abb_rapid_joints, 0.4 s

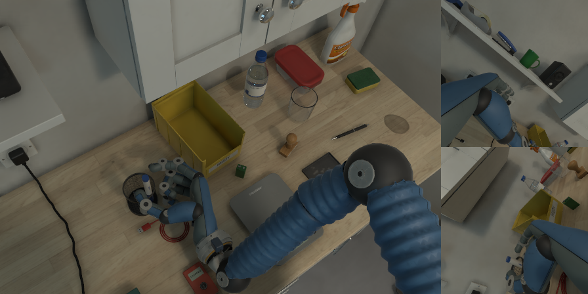R joints 97 22 32 105 -11 83 62, 817 -163 110, 81 59 1, 59 -80 -14, 37, tips 28 31 187, 28 118 189, 11 70 119, -18 64 106. L joints 140 73 38 130 20 16 -21, 657 211 383, 30 -90 -31, -95 -31 0, 154, tips 26 17 196, 37 -167 199, 7 -168 200, -22 -169 194. Torso joints 340. Camera 364 -16 1052, 39 -33 -86, -57 -82 5
T_ROB_R: MoveAbsJ [97.3,21.9,32.1,104.7,-11.5,83.4,61.9], vmax, fine, tool0;
T_ROB_R: g_MoveTo 36.7;
T_ROB_R: Set_thumb [27.7,31.2,187.1];
T_ROB_R: Set_index [28.1,117.8,188.8];
T_ROB_R: Set_middle [10.9,69.8,119.2];
T_ROB_R: Set_ring [-18.0,64.4,106.1];
T_ROB_L: MoveAbsJ [139.6,72.9,38.2,129.6,20.5,16.3,-20.6], vmax, fine, tool0;
T_ROB_L: g_MoveTo 153.6;
T_ROB_L: Set_thumb [26.4,17.3,196.4];
T_ROB_L: Set_index [37.1,-167.0,198.5];
T_ROB_L: Set_middle [7.0,-167.7,199.6];
T_ROB_L: Set_ring [-22.1,-168.6,193.7];
Set_torso [339.6];

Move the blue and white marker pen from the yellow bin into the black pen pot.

T_ROB_R: MoveAbsJ [98.6,23.0,31.6,108.0,-11.7,85.1,61.5], vmax, fine, tool0;
T_ROB_R: g_MoveTo 35.9;
T_ROB_R: Set_thumb [28.4,31.8,186.8];
T_ROB_R: Set_index [27.8,117.3,188.8];
T_ROB_R: Set_middle [10.9,70.2,118.6];
T_ROB_R: Set_ring [-18.0,64.5,106.3];
